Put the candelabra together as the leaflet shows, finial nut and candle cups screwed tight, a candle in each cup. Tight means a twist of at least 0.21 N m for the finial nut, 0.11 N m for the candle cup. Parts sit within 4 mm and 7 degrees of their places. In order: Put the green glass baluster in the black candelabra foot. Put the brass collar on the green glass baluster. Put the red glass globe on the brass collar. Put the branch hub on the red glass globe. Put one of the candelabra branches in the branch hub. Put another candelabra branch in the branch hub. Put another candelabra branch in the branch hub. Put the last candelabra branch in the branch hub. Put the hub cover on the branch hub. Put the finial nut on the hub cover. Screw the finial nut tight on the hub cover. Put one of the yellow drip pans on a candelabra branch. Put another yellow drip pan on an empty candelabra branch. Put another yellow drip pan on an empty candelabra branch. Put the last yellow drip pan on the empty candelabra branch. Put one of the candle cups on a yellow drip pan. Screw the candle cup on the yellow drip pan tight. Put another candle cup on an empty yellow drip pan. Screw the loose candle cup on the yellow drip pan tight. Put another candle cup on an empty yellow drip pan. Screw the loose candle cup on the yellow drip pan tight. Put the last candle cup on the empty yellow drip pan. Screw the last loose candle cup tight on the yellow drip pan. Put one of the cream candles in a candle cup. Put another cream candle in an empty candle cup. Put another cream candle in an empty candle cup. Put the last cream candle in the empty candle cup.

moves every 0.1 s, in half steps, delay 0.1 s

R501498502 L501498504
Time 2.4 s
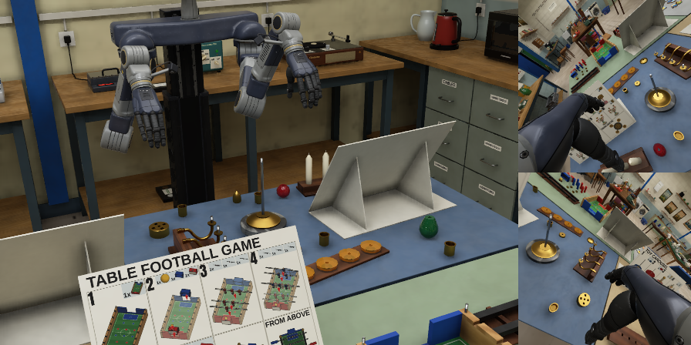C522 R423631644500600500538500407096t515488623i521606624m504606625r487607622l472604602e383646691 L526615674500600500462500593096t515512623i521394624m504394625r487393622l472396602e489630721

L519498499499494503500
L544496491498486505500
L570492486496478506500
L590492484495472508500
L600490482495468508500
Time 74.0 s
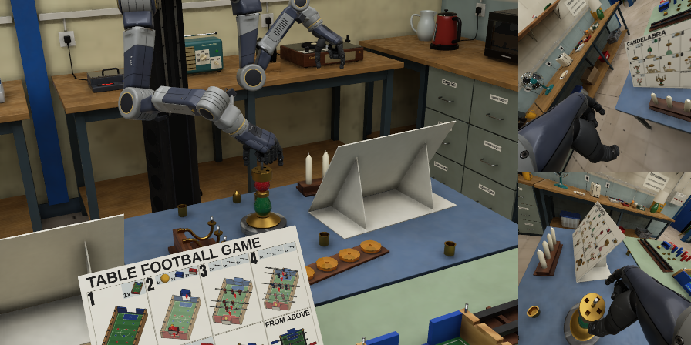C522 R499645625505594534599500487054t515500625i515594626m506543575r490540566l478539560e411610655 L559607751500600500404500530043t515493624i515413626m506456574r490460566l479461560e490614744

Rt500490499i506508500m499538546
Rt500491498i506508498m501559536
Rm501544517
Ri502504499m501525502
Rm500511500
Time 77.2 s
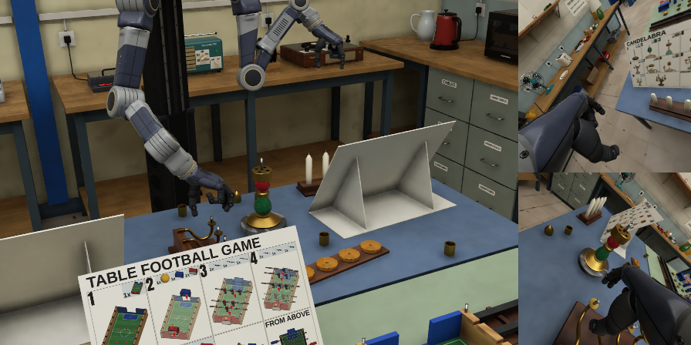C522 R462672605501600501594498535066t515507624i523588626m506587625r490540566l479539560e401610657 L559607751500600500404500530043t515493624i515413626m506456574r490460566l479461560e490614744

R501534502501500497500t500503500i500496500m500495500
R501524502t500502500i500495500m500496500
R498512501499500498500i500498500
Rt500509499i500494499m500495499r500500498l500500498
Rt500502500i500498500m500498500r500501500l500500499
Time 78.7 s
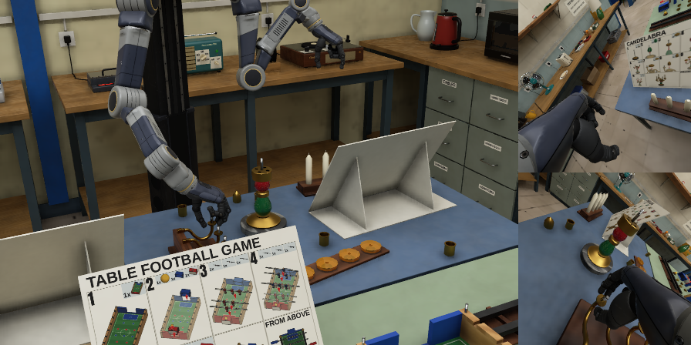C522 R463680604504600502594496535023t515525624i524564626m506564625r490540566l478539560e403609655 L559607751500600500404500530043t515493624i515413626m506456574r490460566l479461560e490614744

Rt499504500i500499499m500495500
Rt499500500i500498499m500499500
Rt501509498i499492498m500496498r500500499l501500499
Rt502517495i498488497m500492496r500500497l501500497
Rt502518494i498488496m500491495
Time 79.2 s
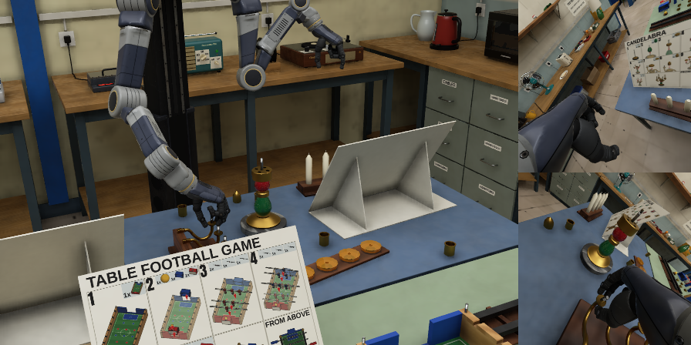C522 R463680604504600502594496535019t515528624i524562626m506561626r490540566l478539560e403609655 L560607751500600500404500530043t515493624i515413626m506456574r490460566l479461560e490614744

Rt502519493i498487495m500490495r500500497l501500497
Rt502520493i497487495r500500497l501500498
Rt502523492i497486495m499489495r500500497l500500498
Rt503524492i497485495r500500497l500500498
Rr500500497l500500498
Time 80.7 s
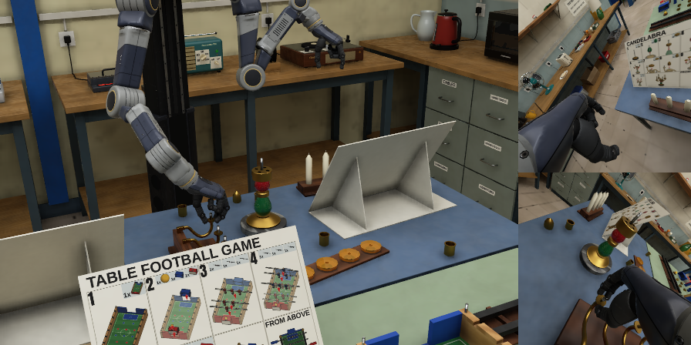C522 R463677604502600500594499535016t515529624i524561626m505559624r490542556l478542551e401609656 L559607751500600500404500530043t515493624i515413626m506456574r490460566l479461560e490614745

R499470503501500502500
R499482503t502520493i498487495
Rt502522493i498486495m500492497
R501498502t503524491i497485494m500491496
hold
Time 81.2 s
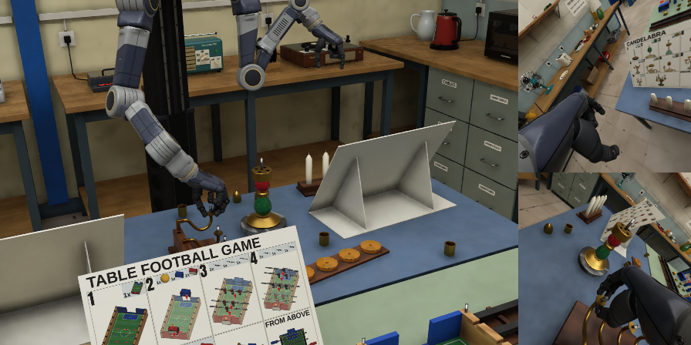C522 R463672604501600500594499535015t515529624i525560626m505559625r490543556l478542551e401609656 L559607751500600500404500530043t515493624i515413626m506456574r490460566l479461560e490614745

hold
Rt503524491
R498484501
R498462501
R499442486500508500500
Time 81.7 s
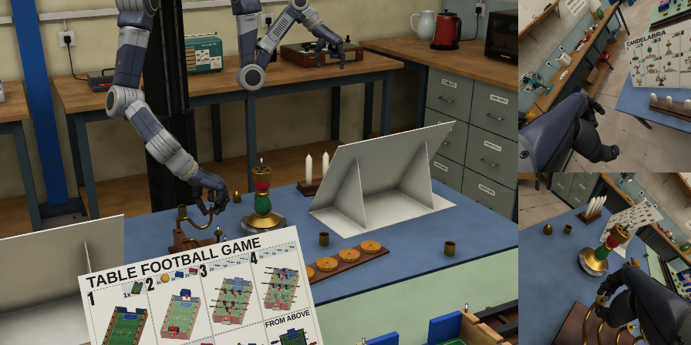C522 R463670604501600500594499535015t515530624i524560626m505559624r490543556l478542551e401609656 L559607751500600500404500530043t515493624i515413626m506456574r490460566l479461560e490614745

R500432461500522500500
R504430449500530500500
R507436452500534500500
R509446458500536500500
R510454464499536498500
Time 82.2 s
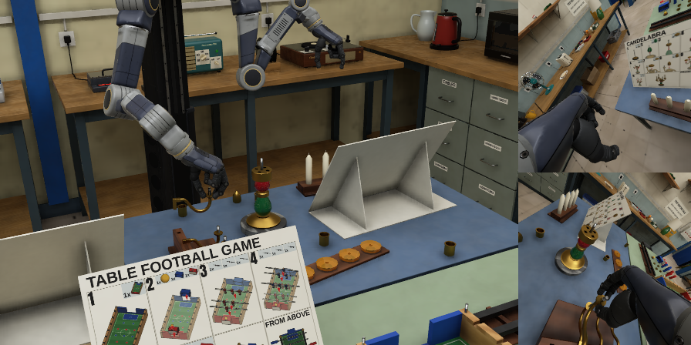C522 R464652593501600500599499512015t515530624i524560626m505559625r490543556l478542551e400608653 L559607751500600500404500530043t515493624i515413626m506456574r490460566l479461560e490614745

R510458470499536498500
R510462477499536498500
R510468481500536500500
R511472483500536500500e501502502
R514476486500536500500e501502504
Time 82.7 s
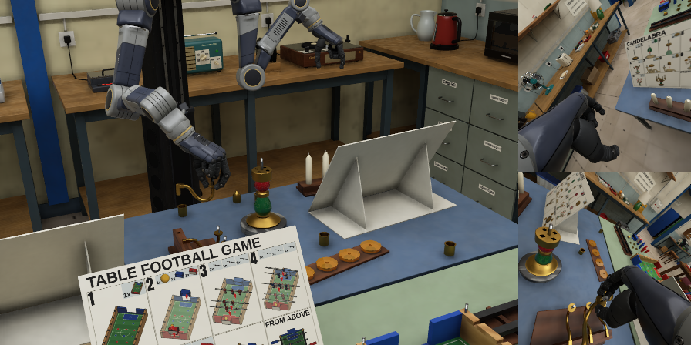C522 R467642585502600500597498477015t515530624i524560626m505559625r490543556l478542551e401608652 L559607751500600500404500530043t515493624i515413626m506456574r490460566l479461560e490614745

R513478489499536498500e507504506
R513480490499536498500
R514482492500536500500
R513482495500536500500
R514484497499536498500
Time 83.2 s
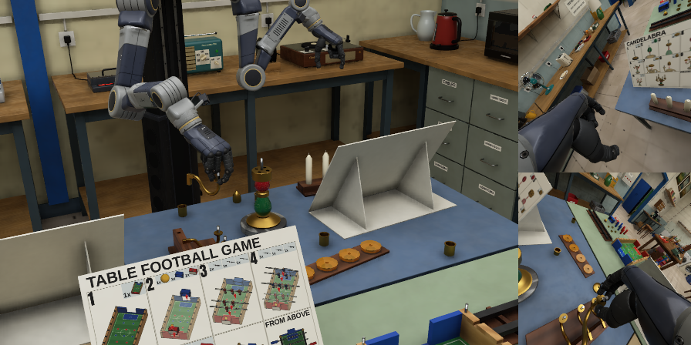C522 R471637582503600500584498446015t515530624i524560626m505559625r490543556l478542551e403609654 L559607751500600500404500530043t515493624i515413626m506456574r490460566l479461560e490614744

R514488497499536498500
R513490499500536500500
R514490503500536500500
R515490505500536500500
R513494506499536498500
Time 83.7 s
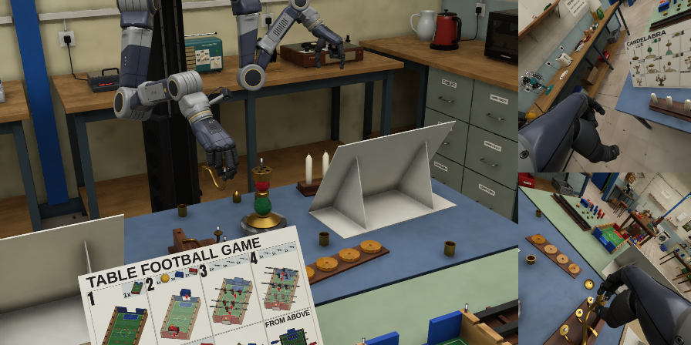C522 R475635581503600498560497420015t515530624i524560626m505559624r490543556l478542551e407610656 L559607751500600500404500530043t515493624i515413626m506456574r490460566l479461560e490614744

R512494508499536498500
R513496512500536500500
R514498514500536500500
R515500516500536500500
R515500516500536500500
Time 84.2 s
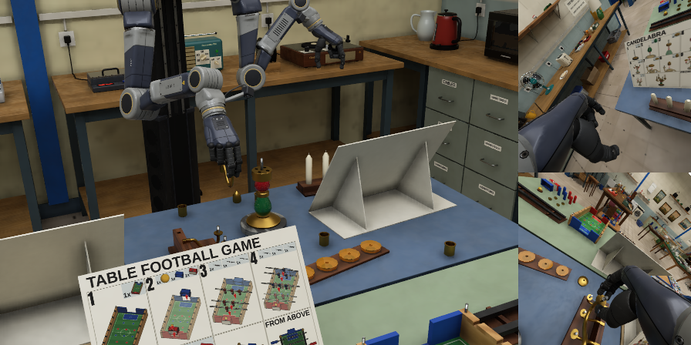C522 R479634583504600497530496405015t515530624i524560626m505559624r490543556l478542551e411610657 L559607751500600500404500530043t515493624i515413626m506456574r490460566l479461560e490614744

R514500518500536500500
R513504523500536500500e518494486
R515506526498536501500
R513506529500536500500
R511508534499536498500
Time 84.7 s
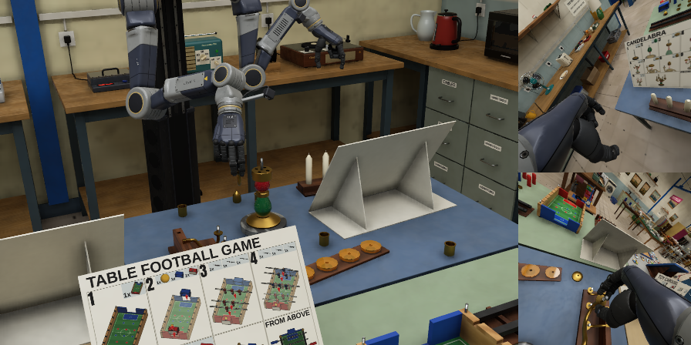C522 R483635588502600495499495400015t515530624i524560626m505559624r490543556l478542551e416610655 L559607751500600500404500530043t515493624i515413626m506456574r490460566l479461560e490614744

R511510539497534499500
R510512541500530500500t504524491i497484494m500492497
R506510538500524500500
R505508535500520500500
R502508533502516499500
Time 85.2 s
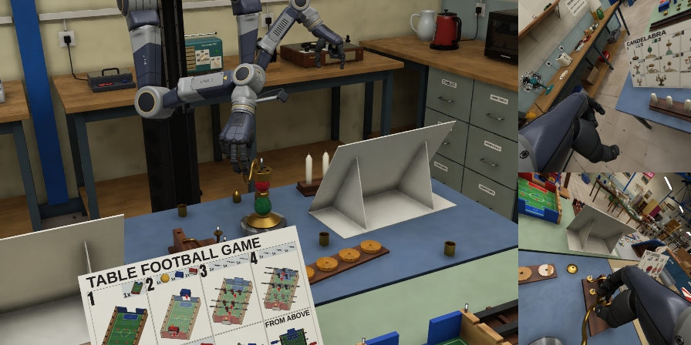C522 R486638598501600494470494405015t516530624i524560626m505559625r490543556l478542551e422609655 L560607751500600500404500530043t515493624i515413626m506456574r490460566l479461560e490614744

R501506523502510499500
R498504511
hold
hold
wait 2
R497504503500502500500
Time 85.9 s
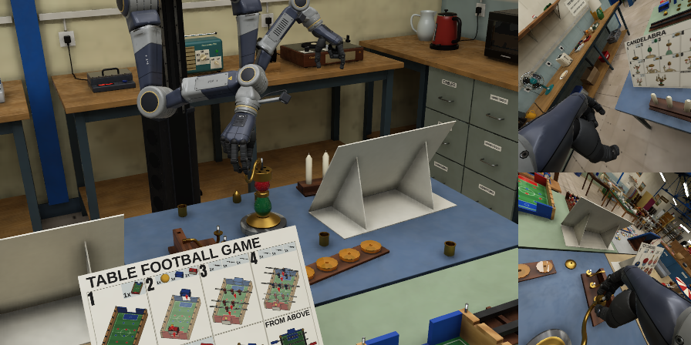C522 R487640603501600494462495408015t516530624i524560626m505559625r490543556l478542551e424609656 L560607751500600500404500530043t515493624i515413626m506456574r490460566l479461560e490614744

R497508503
R497510503
R496510501
R498508501
R500504500
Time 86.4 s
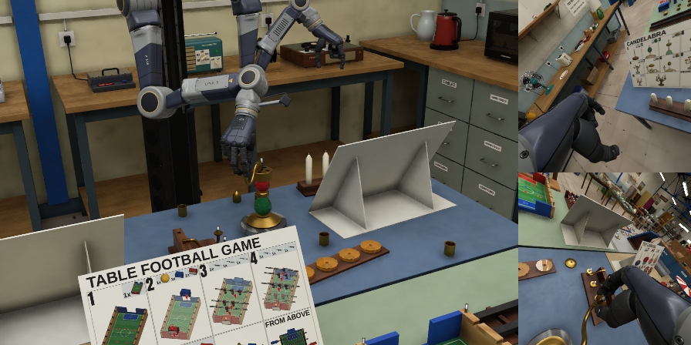C522 R487642603501600494461495408015t516530624i524560626m505559625r490543556l478542551e424610657 L560607751500600500404500530043t515493624i515413626m506456574r490460566l479461560e490614744

hold
R498500501
R497502503
R493502505
hold
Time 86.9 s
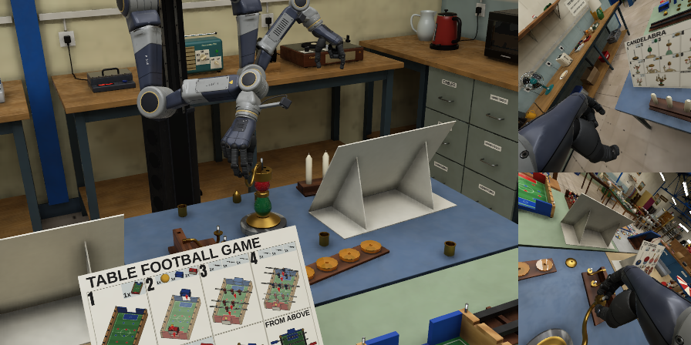C522 R487643603501600494461495408015t516530624i525560626m505559625r490543556l478542551e424610657 L560607751500600500404500530043t515493624i515413626m506456574r490460566l479461560e490614744

R496500501
R499502498
R501502497
hold
R498500501
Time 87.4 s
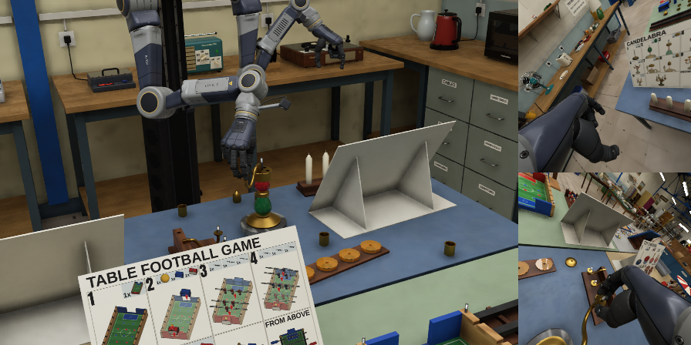C522 R486644603501600494461495408015t516530624i525560626m505559625r490543556l478542551e423610658 L560607751500600500404500530043t515493624i515413626m506456574r490460566l479461560e490614744

hold
R496500501
Ri496483493
hold
hold
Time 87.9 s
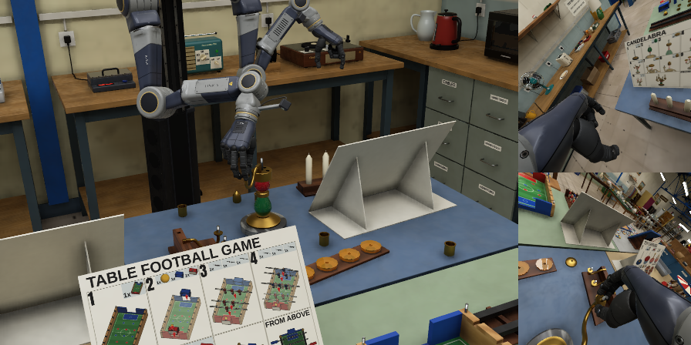C522 R486644603501600494461495408015t516530624i524560626m505559625r490543556l478542551e423610658 L560607751500600500404500530043t515493624i515413626m506456574r490460566l479461560e490614744

hold
hold
R497500499
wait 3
R498506501496500501500
R499512503494500502500
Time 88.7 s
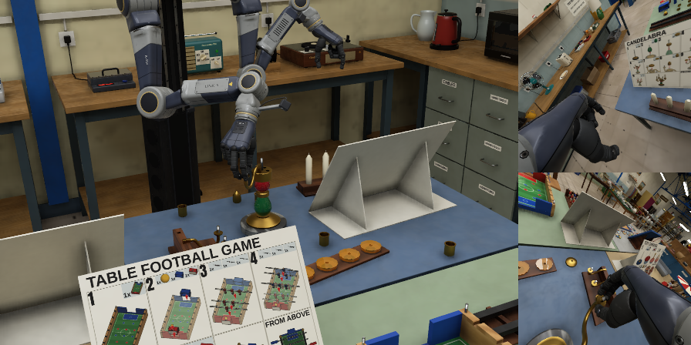C522 R486645603501600494462495408015t515530624i523561626m505559625r490543556l478542551e423610658 L560607751500600500404500530043t515493624i515413626m506456574r490460566l479461560e490614744

R497516503494500502500
R496516501494500502500
R498510501
hold
hold
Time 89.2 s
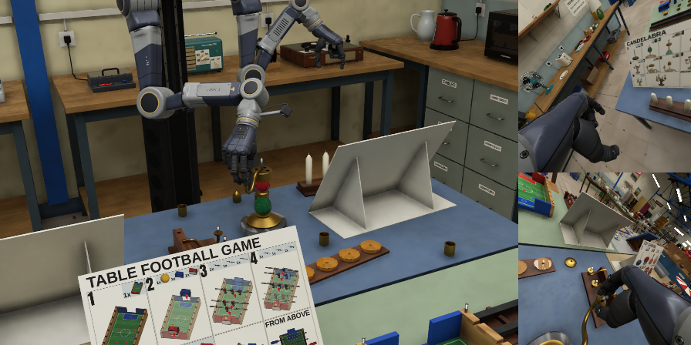C522 R486648603499599490462490408015t515530624i523561626m505559625r490543556l478542551e423610659 L560607751500600500404500530043t515493624i515413626m506456574r490460566l479461560e490614744

Rt502519494i498487495m500494497
Rt501506498i499496498m500498499
Rt500499500i500501500m500501500
Rt500498500i500502500m500502500
Rt500497500i500503500m500503500
Rt500497500i500504500m500504500
Rt500489500i500512500m500513500r500498504l500498504
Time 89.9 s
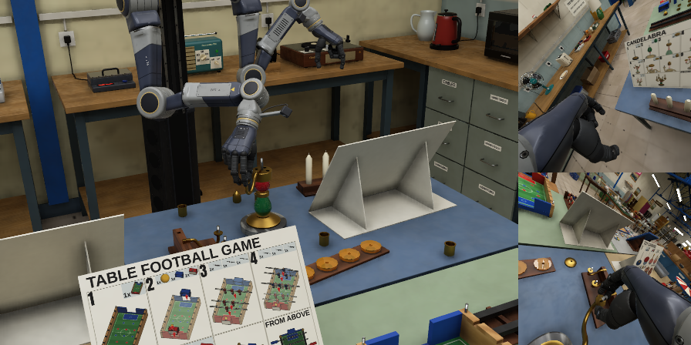C522 R486648603499599490462490408020t515527624i524563626m505561625r490543556l478542551e423610659 L560607751500600500404500530043t515493624i515413626m506456574r490460566l479461560e490614744

Ri500512500m501513500r500499504l500499503
Rt500494501r500498507l501498505
Rl500500503
Rr500499505l500500503
Rr500500502l500500502
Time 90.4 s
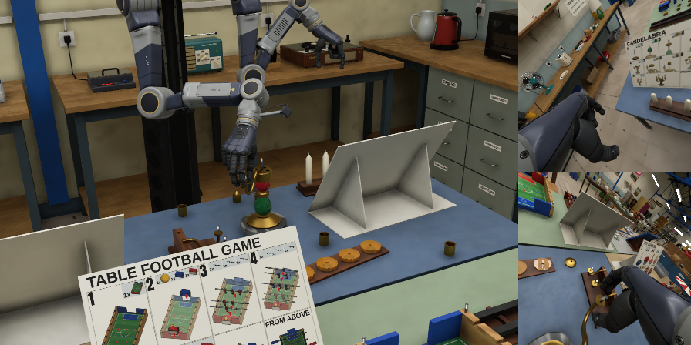C522 R486648603499599490462490408044t515517625i524577626m506576625r490540563l478540556e423610659 L560607751500600500404500530043t515493624i515413626m506456574r490460566l479461560e490614744

R498496501r500500502
R498474501l501500501
R498452501500498500500l501500501
R496452500500488500500
R492464497500476500500l500499501e478502500
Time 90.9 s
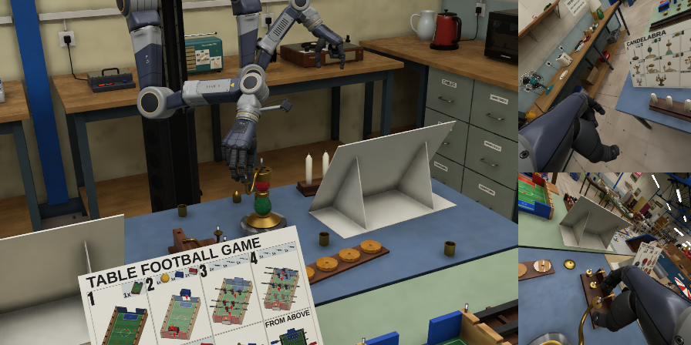C522 R486643603499599490462490408044t515517625i524577626m506576625r490540566l479540558e423610658 L560607751500600500404500530043t515493624i515413626m506456574r490460566l479461560e490614744

R490476497502468499500 Le503498492
R488484496503464501500
R488488496503462501500
R487490494502464499500
R487492494500464500500
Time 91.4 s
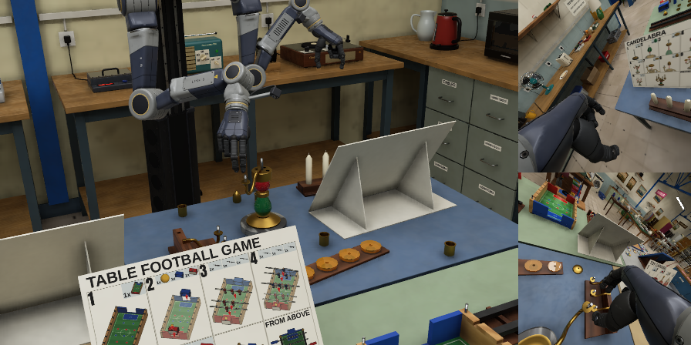C522 R485637602501600491487491401044t515517625i524577626m506576625r490540566l478539559e416612662 L559607751500600500404500530043t515493624i515413626m506456574r490460566l479461560e490614744

R487492494500464500500
R487494494502464499500
R487498494502464499500
R486498492500464500500
R486500492501464502500
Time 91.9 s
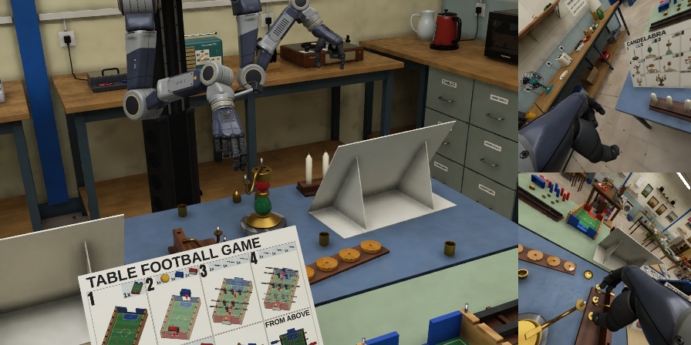C522 R481635600504600494525493403044t515517625i524577626m506576625r490540566l478539559e411614669 L559607751500600500404500530043t515493624i515413626m506456574r490460566l479461560e490614744

R487500494501464502500
R487502494500464500500
R486504492500464500500
R486504492501464502500
R486504492501464502500
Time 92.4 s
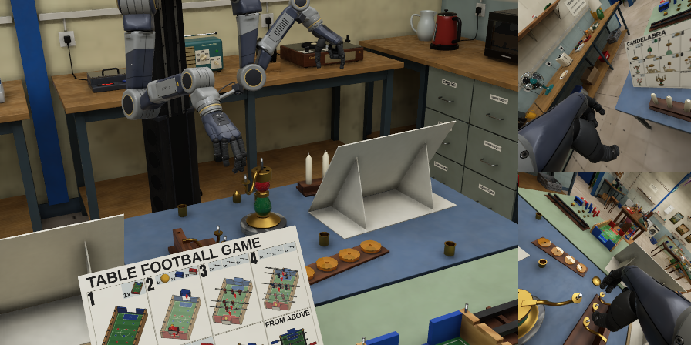C522 R478636598505600496557494418044t515517625i524577626m506576625r490540566l478539559e409614672 L559607751500600500404500530043t515493624i515413626m506456574r490460566l479461560e490614743

R486508492501464502500
R486510492500464500500
R485508495500462500500e486494475
R485510495501462502500
R486514492501464502500
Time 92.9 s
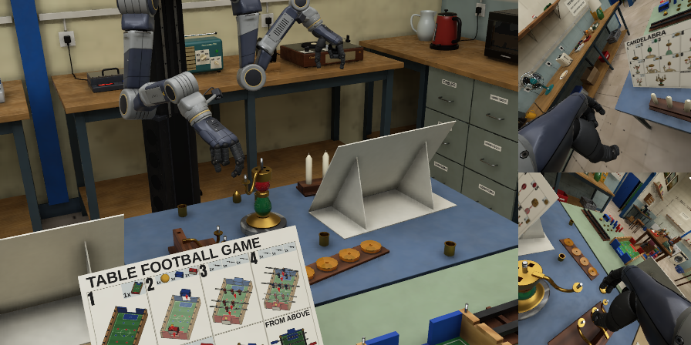C522 R475638596504600498579495439044t515517625i524577626m506576625r490540566l478539559e406614668 L559607751500600500404500530043t515493624i515413626m506456574r490460566l479461560e490614743

R487518494501464502500
R486518492501464502500
R489520494501464502500
R489522494500464500500
R488526496500464500500
